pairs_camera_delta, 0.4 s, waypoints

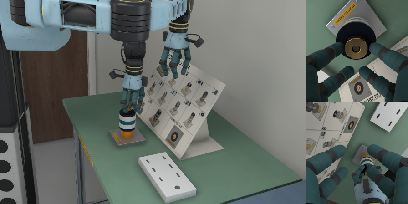R 72 -100 1118, -5 91 42, -60 31 -74, 28, tips 19 -22 131, 19 22 131, -19 22 131, -19 -21 131. L -73 19 1235, -5 90 42, 30 -39 87, 32, tips 19 24 131, 19 -24 131, -19 -11 128, -19 11 128. Base. Camera 677, 5 -91 -42

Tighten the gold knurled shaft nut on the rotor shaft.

R: position x=+0 y=+0 z=+0 rotation rx=-0.1 ry=+0.0 rz=+0.0 grip=+1 thumb thumb_x=+0 thumb_y=-1 thumb_z=+0 index index_x=+0 index_y=+1 index_z=+0 middle middle_x=+0 middle_y=+0 middle_z=+0 ring ring_x=+0 ring_y=+0 ring_z=+0 | L: position x=-3 y=+0 z=+1 grip=+4 thumb thumb_x=+0 thumb_y=+2 thumb_z=+0 index index_x=+0 index_y=-2 index_z=+0 middle middle_x=+0 middle_y=-13 middle_z=+3 ring ring_x=+0 ring_y=+14 ring_z=+3
